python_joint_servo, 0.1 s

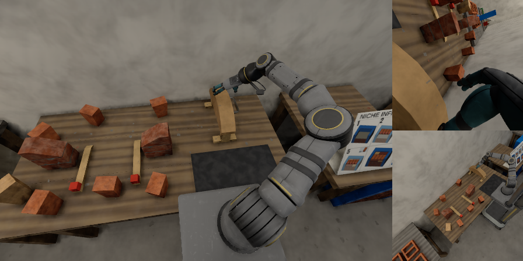R joints 61 63 71 77 -16 58 -108, 579 -66 231, 42 3 -91, -2 100 3, 81, tips 13 -9 104, 18 87 105, 4 88 105. Torso joints 570. Base. Head -8 55. Camera 11 148 772, 57 -8 -82, -14 -99 0
arm.servo_j([1.065, 1.093, 1.233, 1.338, -0.273, 1.011, -1.877])
arm.gripper.move(0.081)
arm.move_thumb(0.013, -0.009, 0.104)
arm.move_index(0.018, 0.087, 0.105)
arm.move_middle(0.004, 0.088, 0.105)
torso.move(0.570)
base.move(0.000, 0.000, 0.000)
head.move(-0.141, 0.960)

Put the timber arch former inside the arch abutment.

arm.servo_j([1.061, 1.100, 1.229, 1.334, -0.276, 1.007, -1.880])
arm.move_index(0.017, 0.087, 0.105)
